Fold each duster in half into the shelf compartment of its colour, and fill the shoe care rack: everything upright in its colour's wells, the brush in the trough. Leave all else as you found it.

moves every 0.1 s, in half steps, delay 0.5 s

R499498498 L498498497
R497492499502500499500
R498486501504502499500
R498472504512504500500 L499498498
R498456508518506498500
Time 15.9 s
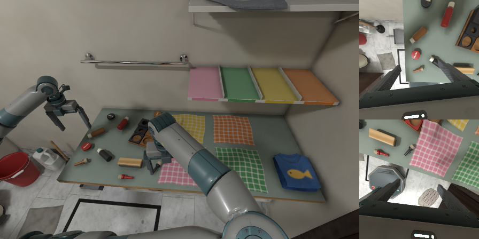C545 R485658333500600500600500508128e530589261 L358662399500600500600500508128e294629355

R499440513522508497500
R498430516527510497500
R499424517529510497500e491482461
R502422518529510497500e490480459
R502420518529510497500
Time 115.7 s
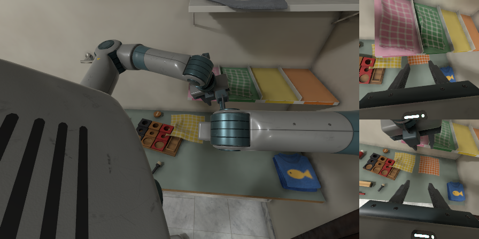C545 R538613341517578561598493481064e609557278 L547613387542579544591462482064e446564397

hold
hold
hold
hold
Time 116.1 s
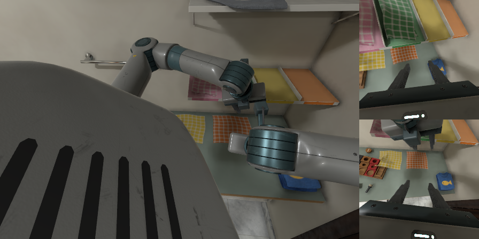C545 R556613329525578558595494468064e616557258 L571613373547579539588463470064e471564399

hold
L499498496
hold
hold
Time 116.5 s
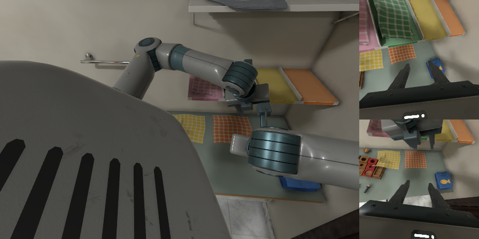C545 R555612329526578558594493468064e616557257 L571613373547579538587462469064e472564399

hold
hold
hold
R501504497 L501502497
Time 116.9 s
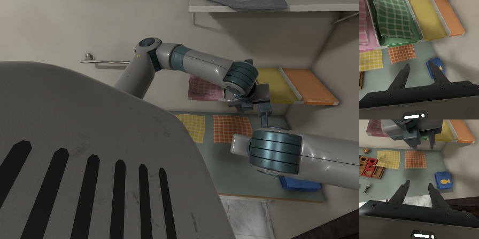C545 R555613329525578558594493468064e616557257 L571613373547579538588463469064e472564399

R498512497e503516498 L498510497e503516501
R498522497e502528496 L498522497e502526499
R498532497e502538496 L499532498e502538499
R501540497e502548496 L501540497e502546499
R501548497e503554498 L501548497e503554501
R501558497e504562499 L499558496e503560501
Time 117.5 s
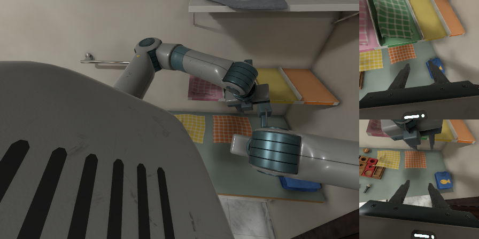C545 R555613329525578558594493468064e616557257 L571614373547579538588463469064e472565399

R499560498e503562501 L499558498e503560501
R499558498e503560501 L499558498e501558502
R498546497e503552498 L499546498e500550500
R498544497e502550496 L498544497e502548499
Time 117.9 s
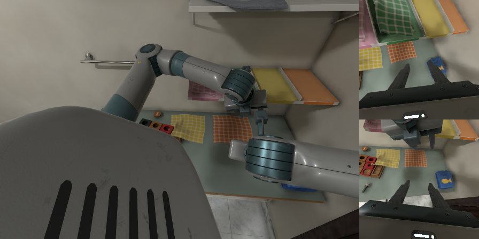C545 R555620329525578558594493468064e616564257 L571621373547579538588463469064e472572399

R498548497e502554496 L499548496e502552499
R499554496e502560496 L499552496e503558501
R501556497e503560498 L501554497e503560501
R501548497e503554498 L499548498e503554501
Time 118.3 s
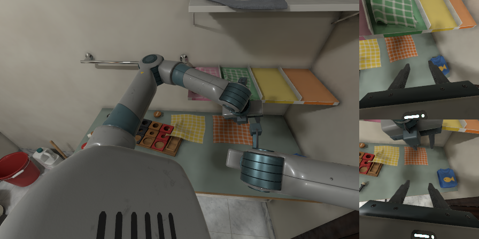C545 R555630329525578558594493468064e616574258 L571631373547579538588463469064e472581399

R499542498e503548498 L499542498e502546499
R498540497e502546496 L498540497e502544499
R498546497e502552496 L499546496e502550499
R499552498e503558498 L501552497e502556499
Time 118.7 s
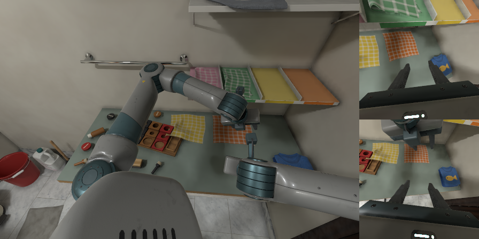C545 R555640329525578558594493468064e616583258 L571640373547579538588463469064e472590399

R501552497e503558498 L501552497e503558501
R501546497e503552498 L499546498e502552499
R499544498e502548496 L499542498e500548500
R498548497e501552497 L499546498e500550500
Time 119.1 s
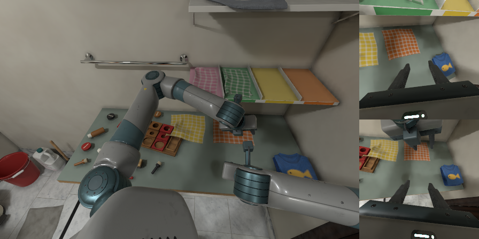C545 R555647329525578558594493468064e616591258 L571648373547579538588463469064e472598399

R499552498e501556497 L499550498e502556499
R499556498e503562498 L501556497e503560501
R501554497e503560498 L501554497e503558501
R501548497e503556498 L501550497e503554501
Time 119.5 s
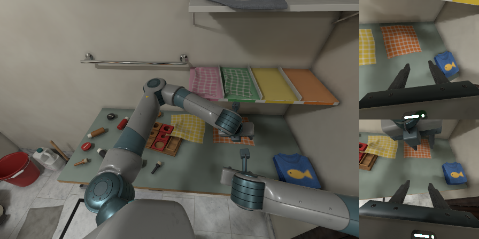C545 R555656329525578558594493468064e616600258 L571657373547579538588463469064e472607399

R499542496e502548496 L498542497e500548500
R498544497e501550497 L498544497e500550500
R499550498e501554497 L499548498e500554500
R499554498e502560499 L499554498e502558499
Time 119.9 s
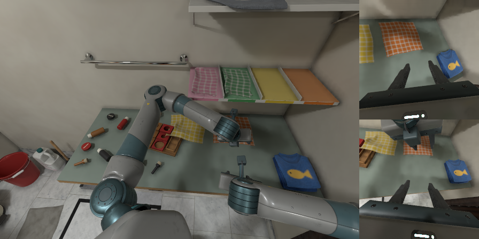C545 R555666329525578558594493468064e616609258 L571666373547579538588463469064e472616399

R499554498e503558498 L499554498e502556499
R499550498e503556498 L501550497e502554499
R499544498e502550496 L501542497e502550499
R499536498e501544494 L501534497e502544499
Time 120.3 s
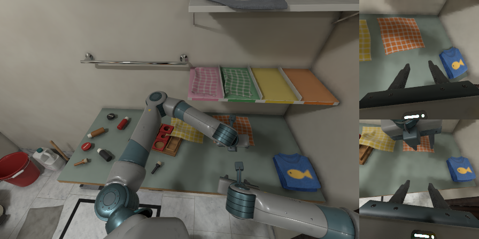C545 R555674329525578558594493468064e616617258 L571674373547579538588463469064e472625399

R501526497e502534496 L499524498e501534497
R501514497 L499514498
hold
hold
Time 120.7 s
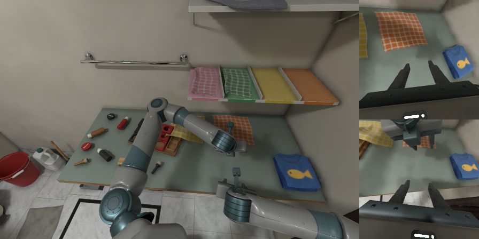C545 R555683329525578558594493468064e616627258 L571683373547579538588463469064e472634399

hold
hold
hold
R502500503500498500500 L501502504500498500500
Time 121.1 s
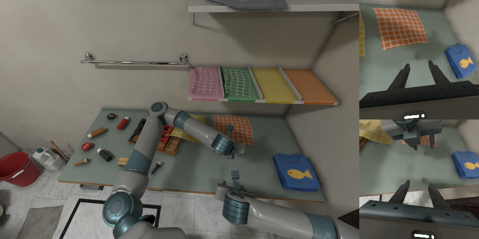C545 R555686329525578558594493468064e616630257 L571687373547579538587463469064e472638398

R508502512501496502500 L502506513501496502500
R515508523501494502500 L505510526501494502500
R522512533501492502500 L510514537501492504500
R526514543501488502500 L512516547501488504500
R530514550502486503500 L515520555502486506500
R531516551501486504500 L515520559502484506500
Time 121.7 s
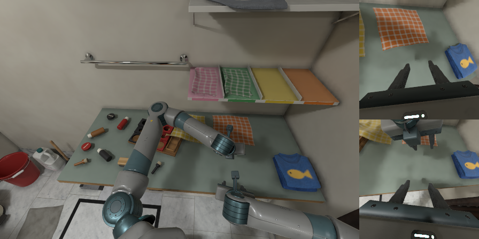C545 R556686330525578558595493468064e616631257 L571687374547579539588463470064e472638399

R531516551502486506500 L515522562502484506500
R531514551503486505500 L515522562502484506500
R532514553502484503500 L515522562502486506500e517508496
R534514555502484503500 L518520560503486505500e524508493
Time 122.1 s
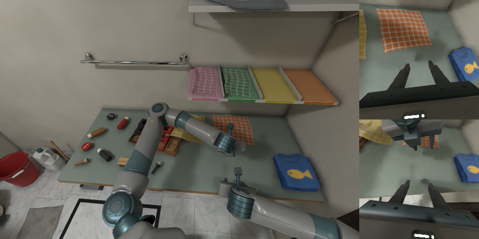C545 R559689336521578559596494473064e619636254 L573690381543580541590465475064e473640399

R532514556502486503500 L518520560503486505500e524506493
R527512556502488503500 L514518561503488505500
R522510559 L511516564502492506500
R516510561e489514527 L510510563
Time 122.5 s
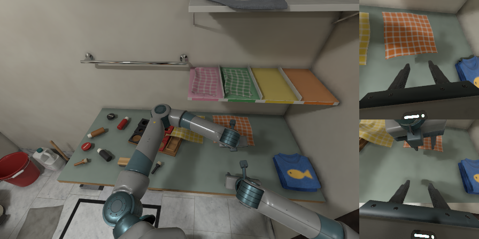C545 R565692345513578561598498482064e622642251 L575694392535582545594469483064e476642398

R513506563e483506535 L510506563501498504500
R512506562 L507504562502500503500
R510504563 L507504562503500505500
R510506563 L507504565502500506500
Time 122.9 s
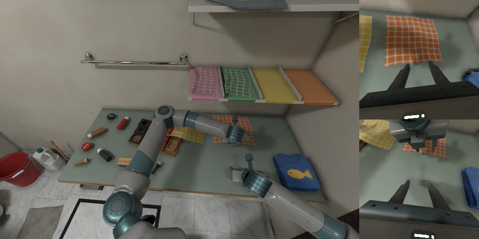C545 R570694355507578562599500490064e622646251 L578698402529582549596472490064e479643397

R510506566 L508502567
R510508566 L506502568501500504500
R508506567 L505502566502500503500
R507506565 L507502565503500505500e522502493
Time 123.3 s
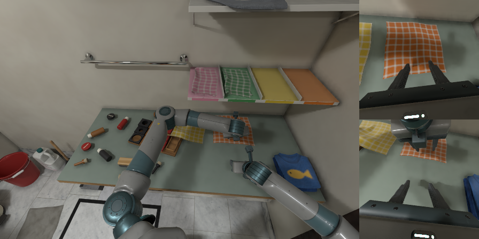C545 R573696366506578562600500491064e619647257 L580700413526583549597475491064e479644397

R508506564 L506502563503500505500e523498492
R508506564 L507500562501500504500e525500491
R508508564 L507500562501500504500
R508506564 L508502564501500504500
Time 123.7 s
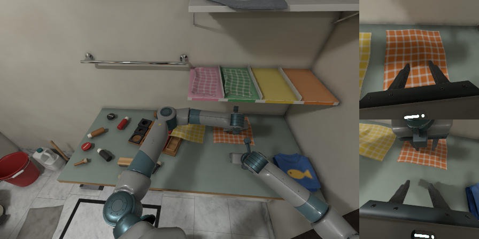C545 R574698378506578562600500491064e614648265 L581701425523584549597479491064e481645397

R510508563 L508504564503500505500
R512508562 L507504562503500505500
R511508560e460512541 L506504561503500505500
R510510556e460512538 L505508554502500511500
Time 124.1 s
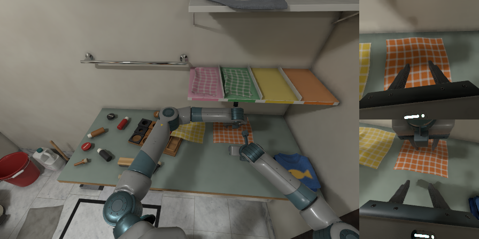C545 R576699390506578562600500491064e609650273 L582701437520585549598482491064e484645396

R507514548e463514534 L503510548503500515500
R506518539 L505512540502500518500
R506518532 L504510531504500517500
R504514524 L502508521504500514500
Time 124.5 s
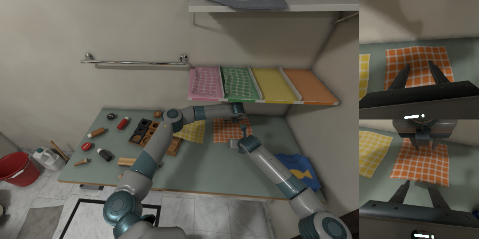C545 R578701401506578562600500491064e602652280 L584703448517585550598485491064e490646393

R501510516 L499504513503500512500
R498504508
hold
hold
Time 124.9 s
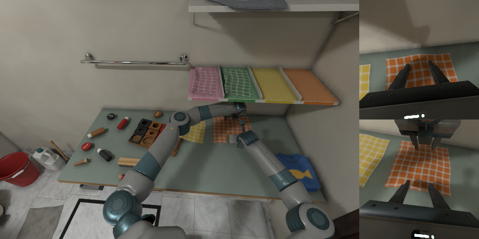C545 R579704410506578562600500491064e596654286 L585705457510586550599494491064e501647388

hold
hold
R501500497 L502500496
R501502497 L507502496
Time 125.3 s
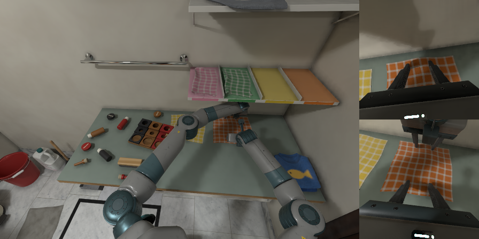C545 R579706413506578562600500491064e594655287 L585706460505586551600500491064e506648385

R501506497 L506504494
R499506498 L502504496
R499508498 L498506497
R499506498 L498508497
hold
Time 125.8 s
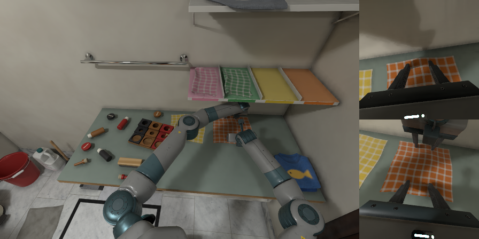C545 R579706413506578562600500491064e594655287 L585706460505586551600500491064e507648384

R499506498500498500496
L498506497
hold
R501506497
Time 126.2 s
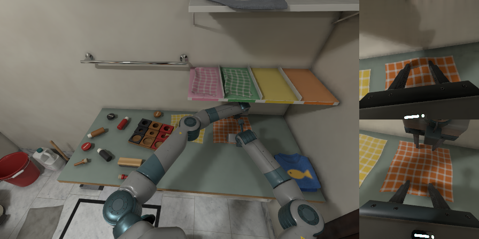C545 R579707413506578563600500490064e594656287 L586707460505586551600500491064e508649384

R501506497498500501496
hold
R501506497498500501495 L498504497
hold
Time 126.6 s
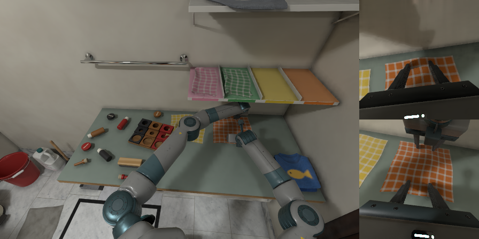C545 R579707413506577563600500491060e594656287 L586707460505585552600500491064e508649384

R499506498500500500494
hold
R499506498498500501490
R499506498498500501490
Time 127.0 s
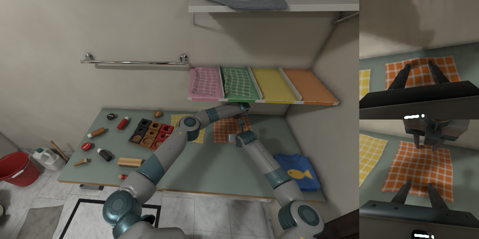C545 R579707413506577563600500491053e594656287 L586707460505586552600500491064e508649384

R501506497498500501491
L498506497
R501504497500500500492
L498504497
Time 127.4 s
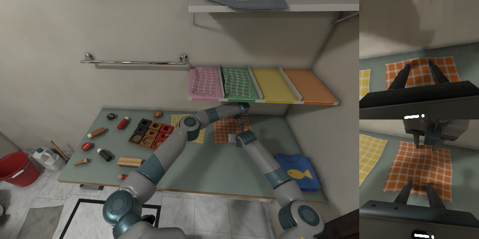C545 R579707413506577563600500491039e594656287 L586707460505586552600500491064e508649384

R498506497498500501490
R498506497498500501490
R501506497498500501494 L498506497
hold
